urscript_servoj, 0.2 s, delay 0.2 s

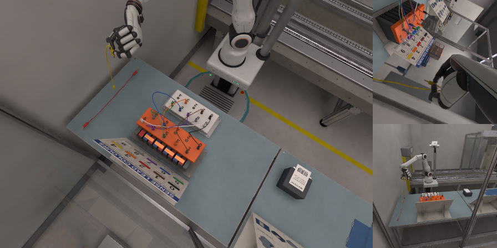R joints 57 10 102 -69 -87 14, 603 -371 407, 92 -32 -23, 33 94 2, 0, tips 24 52 155, 26 78 158, 9 64 89, -15 61 79, -31 60 72. Torso joints 525. Base. Camera 943 160 1113, -32 -14 -94, -53 85 5
servoj([1.0010, 0.1736, 1.7823, -1.1958, -1.5246, 0.2463])
rq_move(255)
set_thumb([0.024, 0.052, 0.155])
set_index([0.026, 0.078, 0.158])
set_middle([0.009, 0.064, 0.089])
set_ring([-0.015, 0.061, 0.079])
set_little([-0.031, 0.060, 0.072])
set_torso([0.525])
set_base([0.000, 0.000, 0.0000])

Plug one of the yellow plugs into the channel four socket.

servoj([0.9993, 0.2197, 1.9038, -1.1549, -1.5042, 0.0662])
set_thumb([0.028, 0.063, 0.149])
set_index([0.028, 0.068, 0.152])
set_middle([0.009, 0.064, 0.088])
set_ring([-0.014, 0.061, 0.079])
